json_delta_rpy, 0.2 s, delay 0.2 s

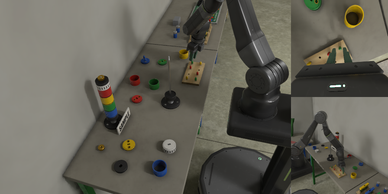R 421 -345 63, 17 -7 -98, -38 -93 0, 23. Base. Camera 200 856 911, 31 -66 -69, -94 -33 -10

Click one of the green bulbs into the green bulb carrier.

{"arm": {"position": {"x": 0.0, "y": -0.2, "z": -2.8}}}
